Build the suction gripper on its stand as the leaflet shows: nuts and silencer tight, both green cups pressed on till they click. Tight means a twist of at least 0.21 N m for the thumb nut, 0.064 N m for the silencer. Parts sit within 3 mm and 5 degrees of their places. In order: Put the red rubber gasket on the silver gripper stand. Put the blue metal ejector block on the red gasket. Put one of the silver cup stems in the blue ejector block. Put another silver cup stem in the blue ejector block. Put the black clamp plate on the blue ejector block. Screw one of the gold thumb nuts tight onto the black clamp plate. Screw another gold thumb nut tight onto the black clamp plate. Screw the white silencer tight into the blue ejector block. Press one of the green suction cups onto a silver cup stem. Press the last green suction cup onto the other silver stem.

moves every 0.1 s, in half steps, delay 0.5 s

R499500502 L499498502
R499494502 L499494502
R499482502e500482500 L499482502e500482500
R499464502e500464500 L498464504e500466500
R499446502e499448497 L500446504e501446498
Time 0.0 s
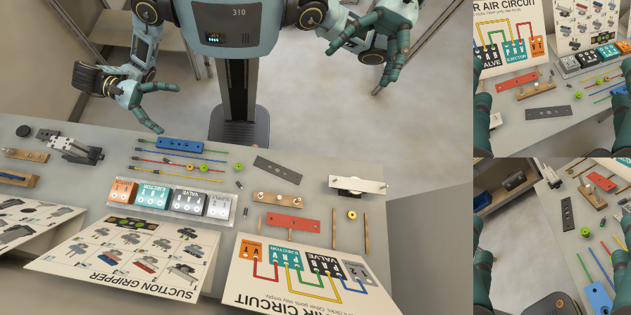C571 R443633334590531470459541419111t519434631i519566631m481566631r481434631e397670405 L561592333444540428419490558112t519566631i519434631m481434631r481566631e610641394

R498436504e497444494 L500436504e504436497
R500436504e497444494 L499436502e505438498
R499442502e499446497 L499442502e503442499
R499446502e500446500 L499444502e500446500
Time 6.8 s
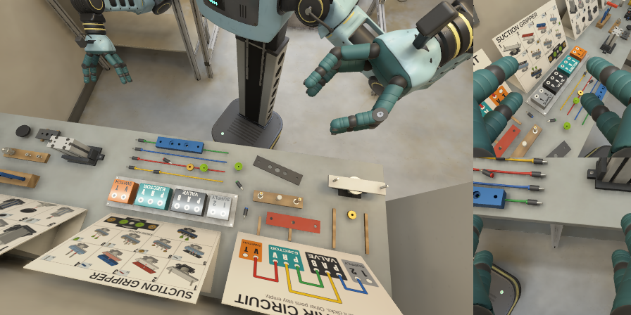C571 R382649377496574433400500507111t519434631i519566631m481566631r481434631e415645474 L528574291416545470462492592056t519536631i519464631m481464631r481536631e596615340

L449598447497524464500e472476464
L458608448496524461500e474474468
L471616448495524459500e477472472
L488622450496524457500e481472476
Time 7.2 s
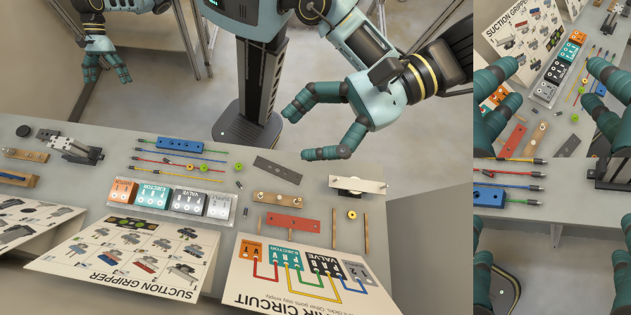C571 R382649377496574433400500507111t519434631i519566631m481566631r481434631e416645474 L520583284419554479473496596056t519536631i519464631m481464631r481536631e592612334

L506624451496522452500e483466477
L526624452494520452500e485468481
L544618456495518450500e490466485
L562612461496516452500e491468486
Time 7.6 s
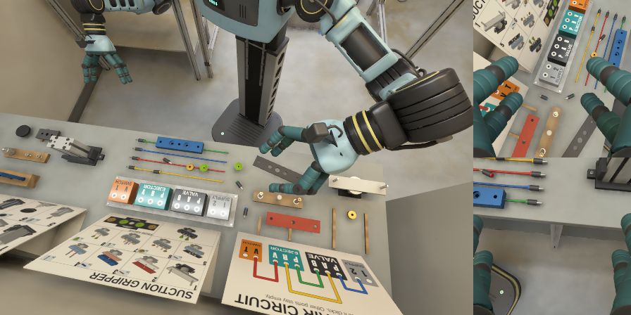C571 R382649377496574433400500507111t519434631i519566631m481566631r481434631e416645474 L512604273432573491489502599056t519536631i519464631m481464631r481536631e587608329

L577600467498514453500e496470491
L584588470500514457500e497474494
L588576475501512460500e497474494
L588562479501510464500e499482497
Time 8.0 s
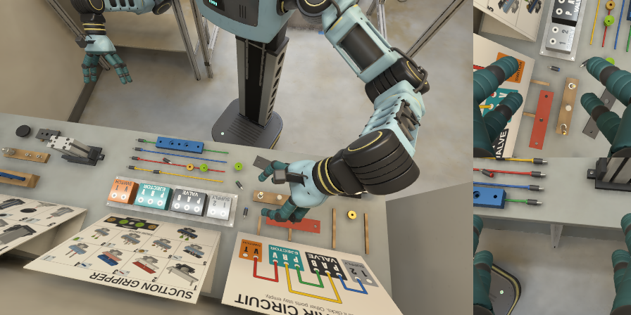C571 R382649377496574433400500507111t519434631i519566631m481566631r481434631e416645474 L514622266451587496501505600056t519536631i519464631m481464631r481536631e585603325

L581550485501508469500e499484497
L569538490501506473500e500490500
L556526494502504480500e499488497
L538516498500502487500
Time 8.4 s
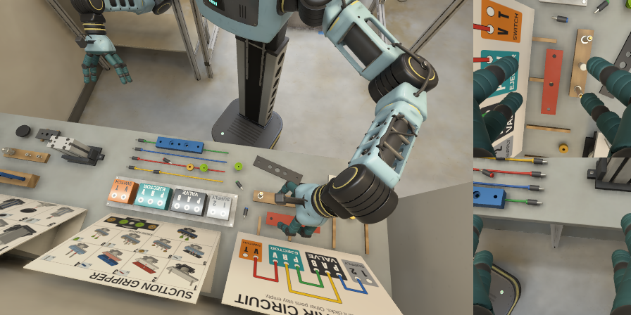C571 R382649377496574433400500507111t519434631i519566631m481566631r481434631e416645474 L528639260474597499511504599056t519536631i519464631m481464631r481536631e584598324

L521508500
hold
hold
hold
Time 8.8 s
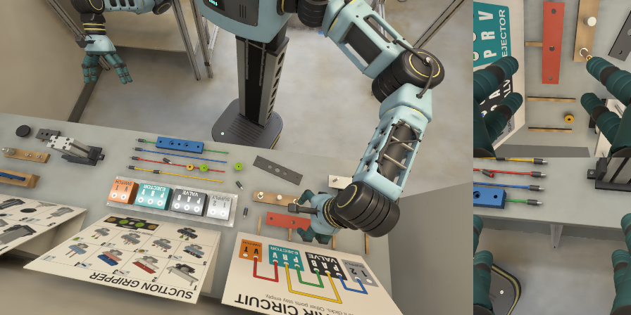C571 R382649377496574433400500507111t519434631i519566631m481566631r481434631e416645474 L540646258490599501516500599056t519536631i519464631m481464631r481536631e584596324

L501514503
L501534503
L501560503
L501578503
L502590501
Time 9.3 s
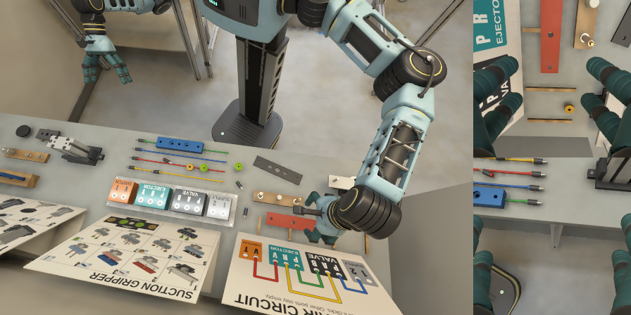C571 R382649377496574433400500507111t519434631i519566631m481566631r481434631e416645474 L543648257493600501516500599056t519536631i519464631m481464631r481536631e585595324

L502594501498500499500
L500594500
L501592503
L501592503
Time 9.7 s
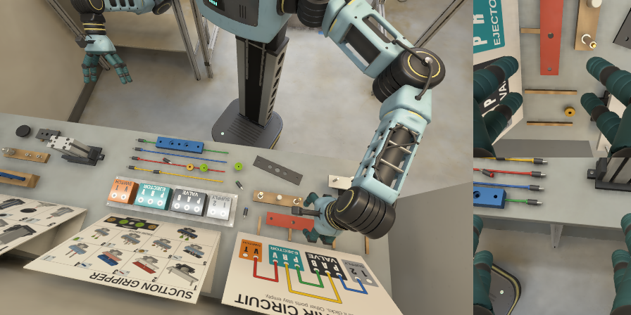C571 R382649377496574433400500507111t519434631i519566631m481566631r481434631e416645474 L543654257493600501516500599056t519536631i519464631m481464631r481536631e584598324

L501590503
L502576501
L501558503
L501534503
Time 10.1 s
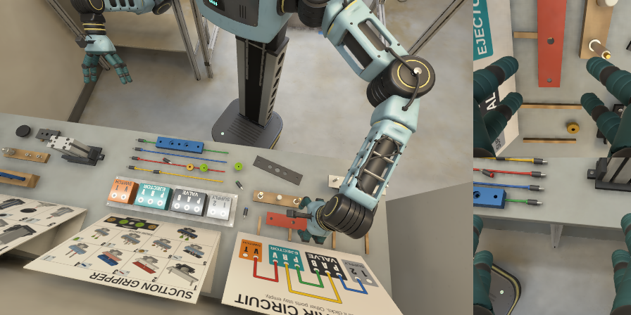C571 R382649377496574433400500507111t519434631i519566631m481566631r481434631e416645474 L543670257493600502516500599056t519536631i519464631m481464631r481536631e582602323

hold
hold
hold
hold
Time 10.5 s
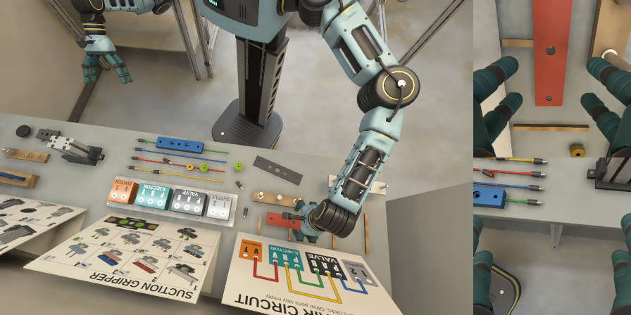C571 R382649377496574433400500507111t519434631i519566631m481566631r481434631e416645474 L543686257493600502516500599056t519536631i519464631m481464631r481536631e579607323

hold
hold
L499498502
hold
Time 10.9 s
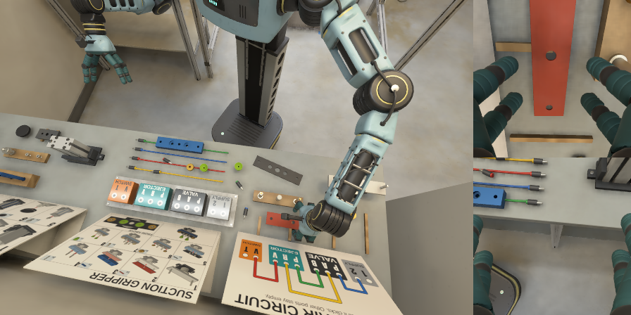C571 R382649377496574433400500507111t519434631i519566631m481566631r481434631e416645474 L543688257493600501516500599056t519536631i519464631m481464631r481536631e578608323

hold
L488510501500502500500
L478524499500504500500
L474532502
L481534501498504499500
L489530503
L496530503
L501528503
L501528503500500500500
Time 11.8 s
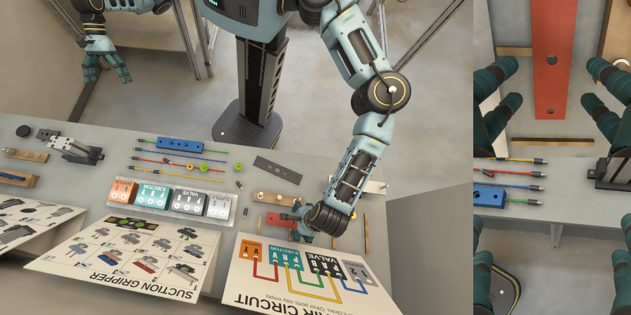C571 R382649377496574433400500507111t519434631i519566631m481566631r481434631e416645474 L540691257493600502518500598056t519536631i519464631m481464631r481536631e575610322

L499518502
hold
hold
hold
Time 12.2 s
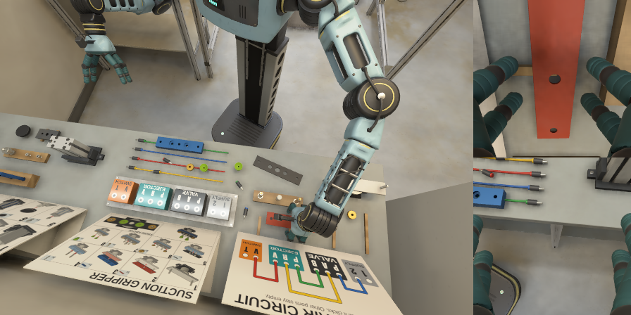C571 R382649377496574433400500507111t519434631i519566631m481566631r481434631e416645474 L539696257493600501519500598056t519536631i519464631m481464631r481536631e573613321

L500502504
L501502507
hold
hold
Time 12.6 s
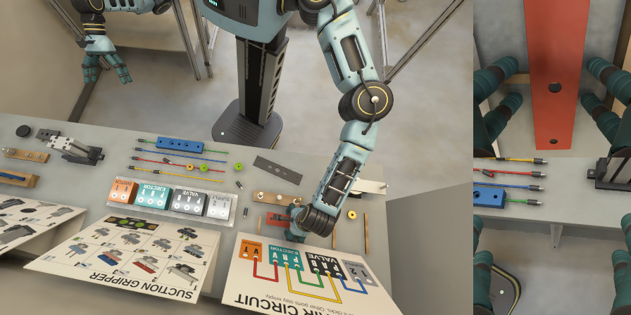C571 R382649377496574433400500507111t519434631i519566631m481566631r481434631e416645474 L539699257493600501519500598056t519536631i519464631m481464631r481536631e571614321

Lr500502501
Lm500501501
L501502503m500502501
hold
Lt500495500i500505500m500505500r500495500
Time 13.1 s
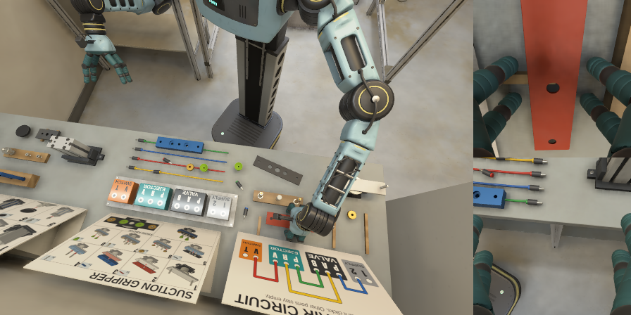C571 R382649377496574433400500507111t519434631i519566631m481566631r481434631e416645474 L539699258493600501519500598056t519536631i519464631m481463631r481535631e572614321

hold
Lt500495500i500505500
Lt500495500i500505500m500505500r500495500
Lt500496500i500504500m500505500r500495500
Lr500495500
Li500502500m500505500
Li500500501m500505500
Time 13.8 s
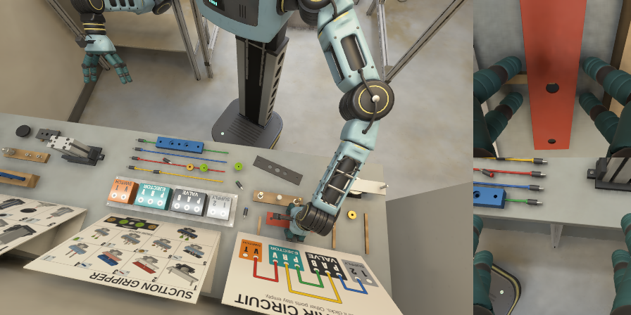C571 R382649378496574433400500507111t519434631i519566631m481566631r481434631e416645474 L539699258494600501519500598047t519531631i519468631m481465631r481533631e572614321

Li500500501m500505500
Lt500496499i500505499m500505499r500495499
Lt500490498i500516496m500515497r500485497
Lt500484495i500524492m500523493r500477493
Lt500487496i500520494m500517495r500482495
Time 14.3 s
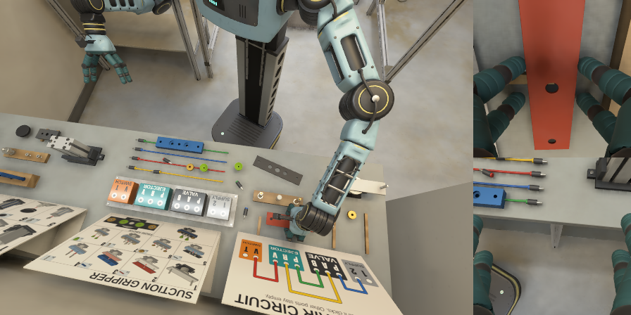C571 R382649378496574433400500507111t519434631i519566631m481566631r481434631e416645474 L539699258494600501519500598042t519529631i519470631m481467631r481531631e572614321

Lt500491498i500515496m500511498r500488497
Lt500494499i500512498m500507499r500492499
Lt500495499i500510498m500505499r500494499
Lt500495499i500508498m500504499r500495499
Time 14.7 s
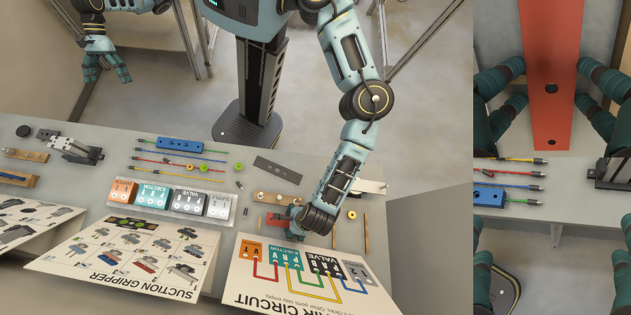C571 R382649377496574433400500507111t519434631i519566631m481566631r481434631e416645474 L539699258494600501519500598039t519527631i519472631m481472631r481527631e572614321

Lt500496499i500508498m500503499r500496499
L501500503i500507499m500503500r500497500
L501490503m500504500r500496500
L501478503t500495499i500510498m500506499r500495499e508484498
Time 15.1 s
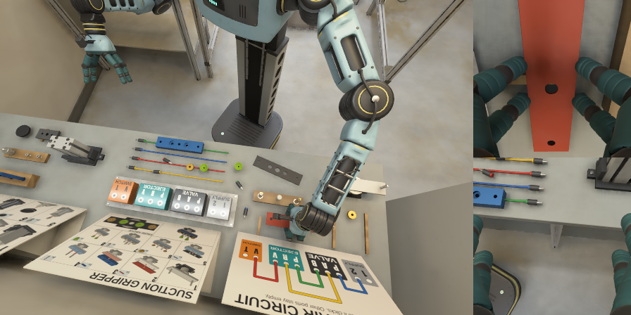C571 R382649377496574433400500507111t519434631i519566631m481566631r481434631e416645474 L539699258493600501519500598039t519527631i519471631m481471630r481527630e572614321

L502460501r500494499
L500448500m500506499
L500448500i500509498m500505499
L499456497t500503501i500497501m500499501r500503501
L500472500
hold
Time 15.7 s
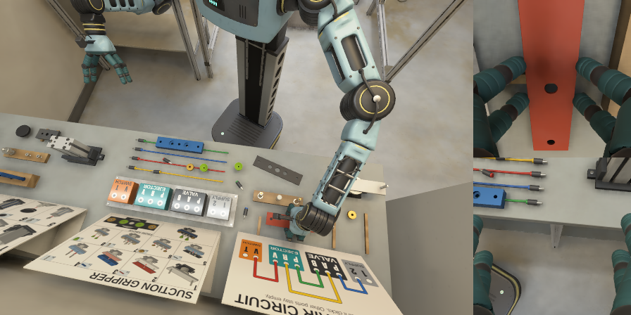C571 R382649377496574433400500507111t519434631i519566631m481566631r481434631e416645474 L539698258493600501519500598040t519527631i519471631m481471631r481527631e573612321

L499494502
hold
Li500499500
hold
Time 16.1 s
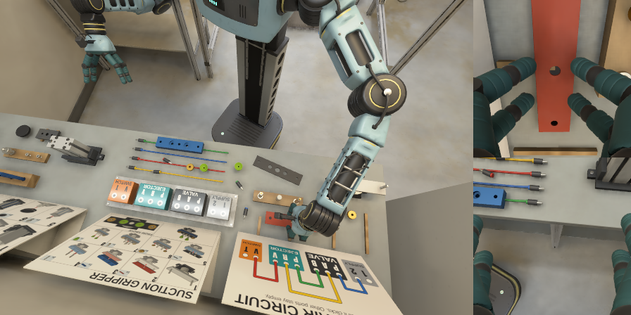C571 R382649377496574433400500507111t519434631i519566631m481566631r481434631e416645474 L539689257493600501519500598034t519526631i519476631m481474630r481525631e576609321

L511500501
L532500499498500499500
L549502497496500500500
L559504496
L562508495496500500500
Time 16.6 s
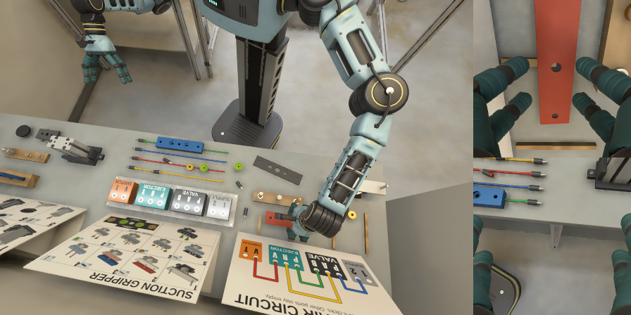C571 R382649377496574433400500507111t519434631i519566631m481566631r481434631e416645474 L539689257493600501519500598038t519527631i519473631m481473631r481528631e576608321

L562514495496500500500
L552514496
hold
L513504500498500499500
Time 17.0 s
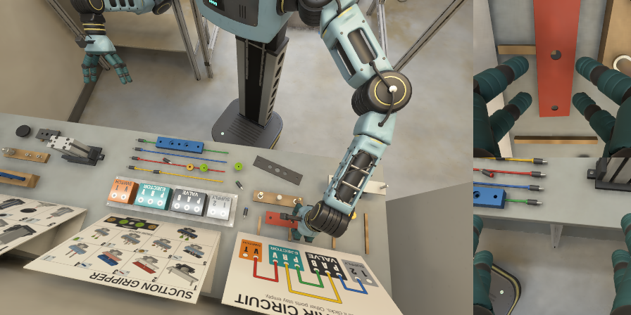C571 R382649377496574433400500507111t519434631i519566631m481566631r481434631e416645474 L545689256493600500519502598038t519527631i519473631m481473631r481528631e578608323

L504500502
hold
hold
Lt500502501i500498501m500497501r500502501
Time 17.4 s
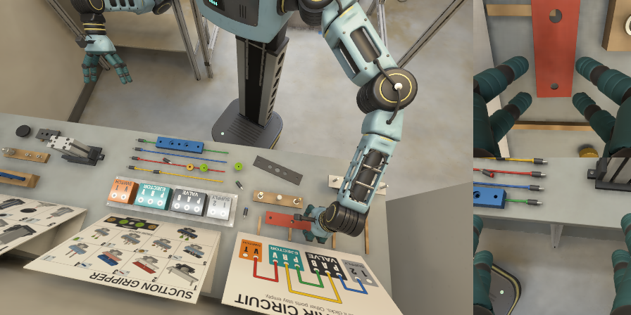C571 R382649377496574433400500507111t519434631i519566631m481566631r481434631e416645474 L554692255493600498519503598039t519527631i519473631m481473631r481528631e581608324

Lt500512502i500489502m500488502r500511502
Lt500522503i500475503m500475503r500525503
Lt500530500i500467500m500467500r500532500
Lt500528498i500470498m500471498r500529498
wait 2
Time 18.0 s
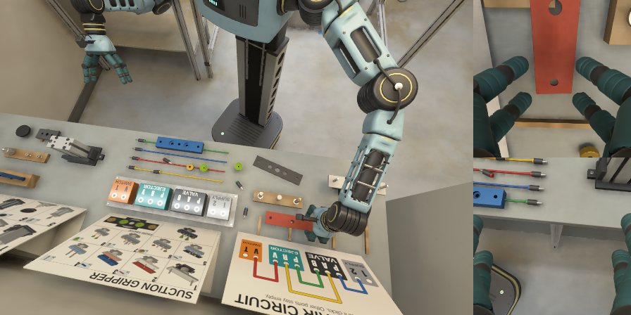C571 R382649377496574433400500507111t519434631i519566631m481566631r481434631e416645474 L554692255493600498519504598044t519530632i519470632m481470632r481530632e581608324

hold
Li500499499r500502499
Lt500489500i500512500m500511500r500489500
Li500512500r500489500
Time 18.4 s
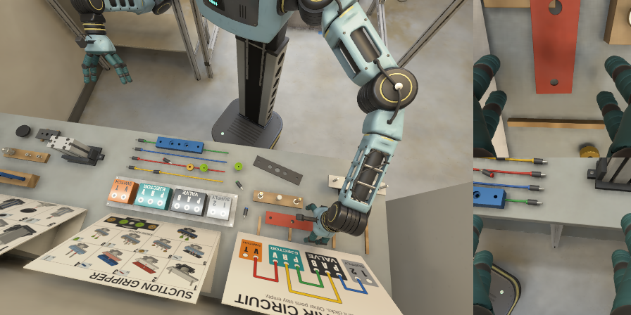C571 R382649377496574433400500507111t519434631i519566631m481566631r481434631e416645474 L554692255493600498519504598105t519561632i519440633m481440633r481560633e581608324

L501508503t500490499i500511499m500511499r500489499
L501522503t500490499i500509499m500510499r500491499
L500534504t500489499i500510499m500510499r500490499
L500538504498500499500t500488494i500511495m500512494r500489495
L500536504t500487487i500512489m500512488r500488489
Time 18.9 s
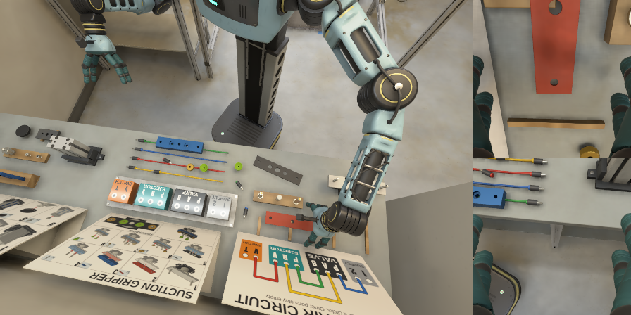C571 R382649377496574433400500507111t519434631i519566631m481566631r481434631e416645474 L554692255493600498519504598105t519560632i519439632m481439632r481561632e581608324

L501534503t500484482i500517483m500518482r500483483
L501532503t500487486i500515484m500514485r500485484
L501528503t500497499i500508498m500508498r500492498
L499522502t500498498i500504496m500503496r500496496
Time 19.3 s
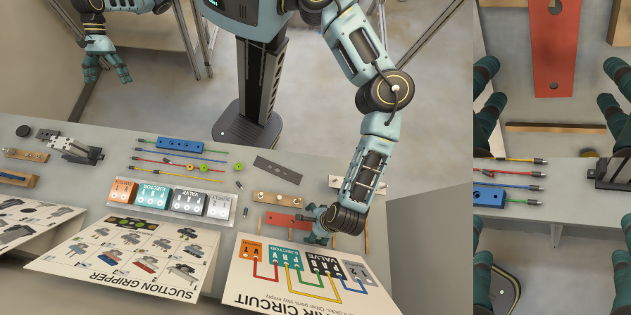C571 R382649377496574433400500507111t519434631i519566631m481566631r481434631e416645474 L554697255494600498519504598075t519544630i519453630m481454630r481547630e579610324

Lt500495497i500506498m500506497r500494498
Lt500488492i500515492m500515492r500485493
Lt500487492i500519490m500519490r500481491
Lt500494497i500512495m500510496r500489496
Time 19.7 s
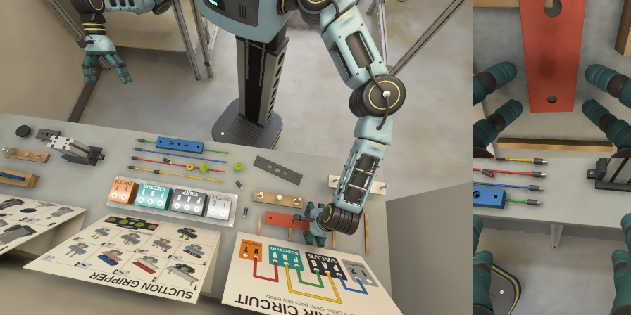C571 R382649377496574433400500507111t519434631i519566631m481566631r481434631e416645474 L555702255494600497519504598043t519529613i519469615m481470615r481531615e576613324

Lt500495496i500506494m500506494r500493494
Lt500499498i500500497m500501496r500499497
L500504500i500499497m500500496
L500504500m500500498r500500499
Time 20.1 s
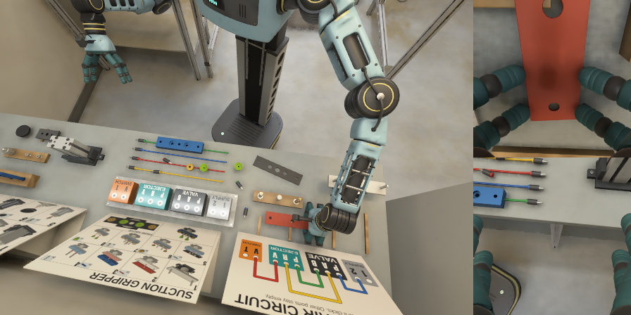C571 R382649378496574433400500507111t519434631i519566631m481566631r481434631e416645474 L555704256494600497519504598032t519524611i519475613m481478612r481524612e575614323

Li500499500r500500499
hold
Lm500499500r500501500
hold
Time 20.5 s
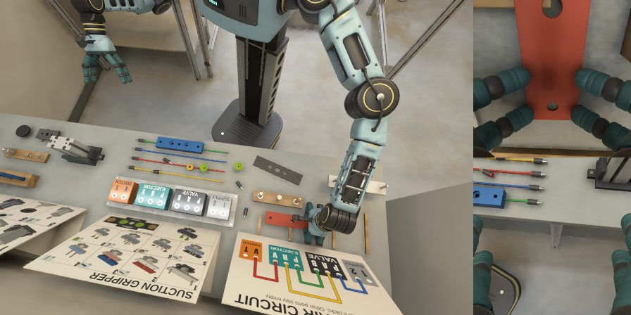C571 R382649377496574433400500507111t519434631i519566631m481566631r481434631e416645474 L555704255494600497519504598031t519524609i519477610m481477610r481524610e575614323

Lt500500501
hold
Lt500498500i500502499m500502499r500498499
Lt500497499i500504498m500505498r500495498
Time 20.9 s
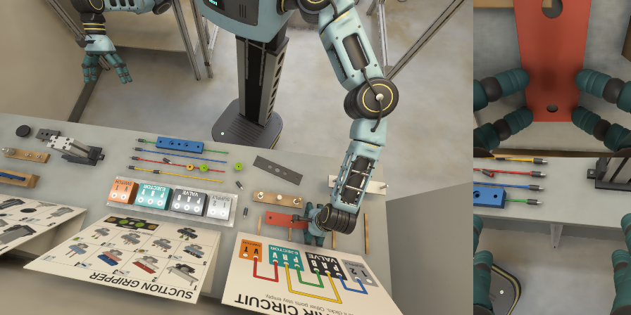C571 R382649378496574433400500507111t519434631i519566631m481566631r481434631e416645474 L555704255494600497519504598031t519524608i519476609m481476609r481524609e575614323

Lt500495498i500506497m500507497r500493497
hold
hold
hold
L499496502
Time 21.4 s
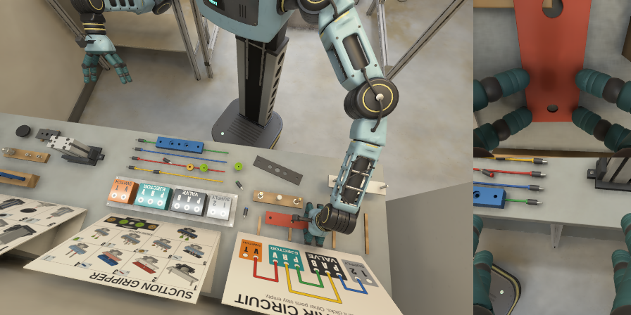C571 R382649378496574433400500507111t519434631i519566631m481566631r481434631e416645474 L555704255494600497519504598031t519524609i519477609m481477609r481524609e575614323

L501490503
L501484503
L501476503
L501472503
L501470503
L499472502
L499476502
hold
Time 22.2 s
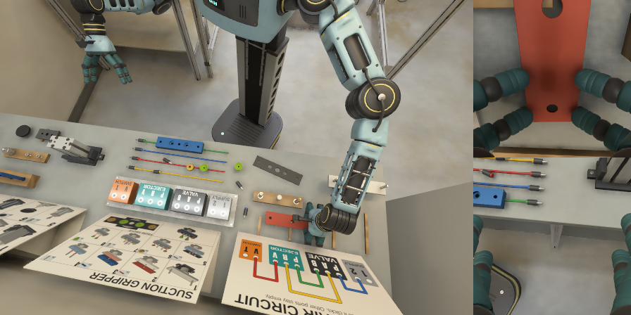C571 R382649377496574433400500507111t519434631i519566631m481566631r481434631e416645474 L554702255494600497519504598031t519523609i519476609m481477609r481524609e577613324

hold
hold
hold
hold
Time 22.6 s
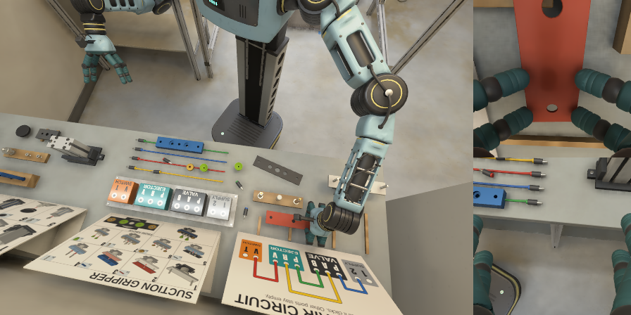C571 R382649377496574433400500507111t519434631i519566631m481566631r481434631e416645474 L555698255494600497519504598031t519523609i519476609m481477609r481524609e579611324

L499498502e498512504
Le498524508
Le498536512
Le497540514
L501498503e494542515
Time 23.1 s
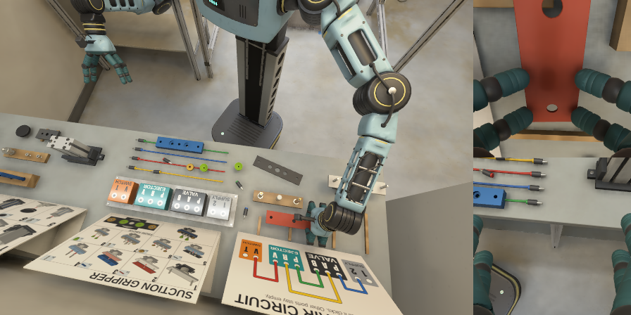C571 R382649377496574433400500507111t519434631i519566631m481566631r481434631e416645474 L554697255494600497519504598031t519523609i519476609m481477609r481524609e579611324

L499498502500500500500e490544515
Le484546517
Le482548517
Le477550517
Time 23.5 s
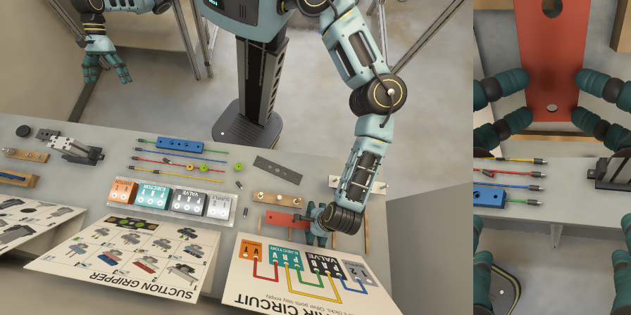C571 R382649377496574433400500507111t519434631i519566631m481566631r481434631e416645474 L554697255494600497519504598031t519523609i519476609m481477609r481524609e579615326

Le471550516
Le465548515
L500500504e467538511
Le477524508
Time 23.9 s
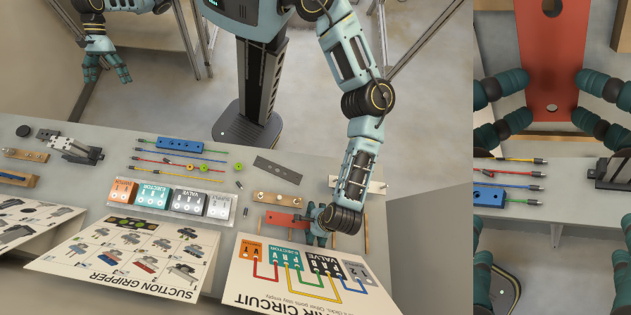C571 R382649377496574433400500507111t519434631i519566631m481566631r481434631e416645474 L554697255493600497519504598031t519523609i519476609m481477609r481524609e577623329

hold
hold
hold
hold
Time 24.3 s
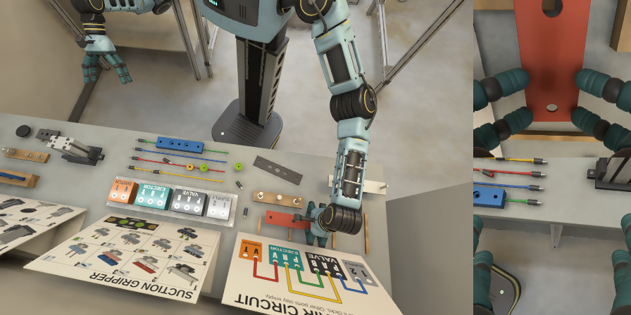C571 R382649377496574433400500507111t519434631i519566631m481566631r481434631e416645474 L555697255493600497519504598031t519523609i519476609m481477609r481524609e572630331

L500472504
L502444508
L512412520
L522398535501502498500
L537400558
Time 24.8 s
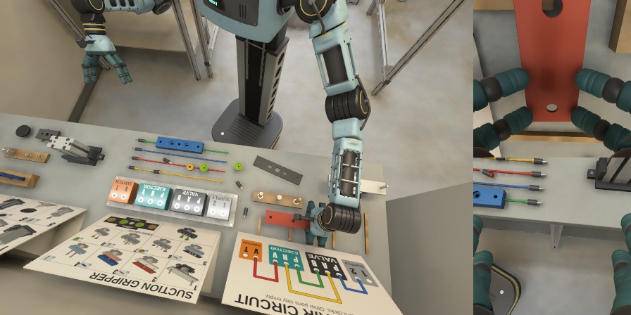C571 R382649377496574433400500507111t519434631i519566631m481566631r481434631e416645474 L555697255494600497518504598031t519523609i519476609m481477609r481524609e571632332

L549414581504502497500
L560432600505500496500
L565448610
L571464618506500497500
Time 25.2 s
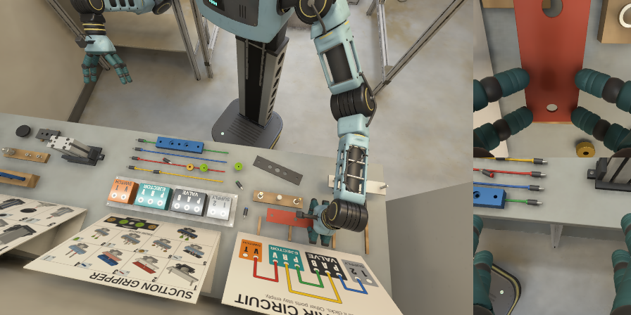C571 R382649377496574433400500506111t519434631i519566631m481566631r481434631e416645474 L557683259494600496519505598031t519523609i519476609m481477609r481524609e578630335

L575480622506500497500e557504606
L578490624507500495500e556494612
L579496620506500494500e547488614
L566496601e534490598
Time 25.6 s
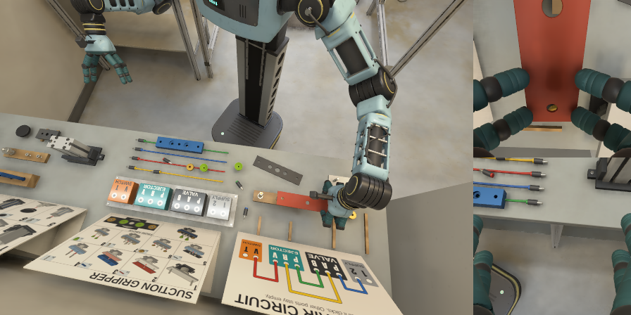C571 R382649377496574433400500506111t519434631i519566631m481566631r481434631e416645474 L567672275496600497519504598031t519523609i519476609m481476609r481524609e592628346

L550498579505500496500
L531498548
hold
hold
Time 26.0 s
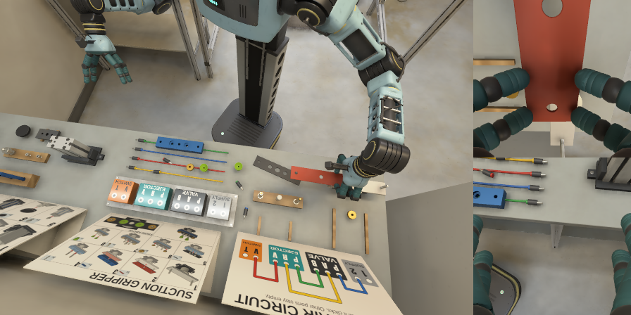C571 R382649377496574433400500506111t519434631i519566631m481566631r481434631e416645474 L580670295498600498519502598031t519523609i519476609m481476609r481524609e601629365

L501500503
hold
hold
hold
